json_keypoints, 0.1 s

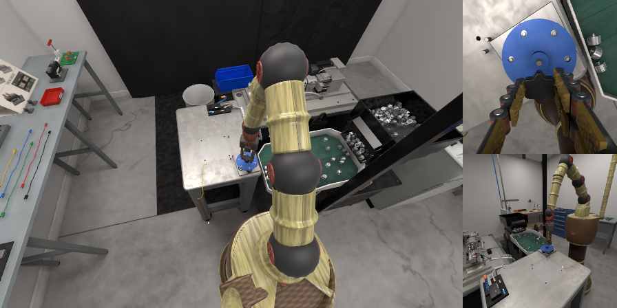R 533 -93 122, 0 -1 -100, -52 -86 0, 38. Base. Camera 46 168 1039, 50 -17 -85, -32 -95 0
{"arm": {"points": [533.0, -91.9, 242.1, 548.2, -67.7, 122.0, 518.1, -117.5, 122.2]}, "base": [0.0, 0.0, 0.000]}

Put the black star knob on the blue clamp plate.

{"arm": {"points": [532.9, -92.3, 242.3, 538.3, -83.9, 122.3, 527.7, -101.4, 122.3]}, "base": [0.2, -0.1, 0.000]}
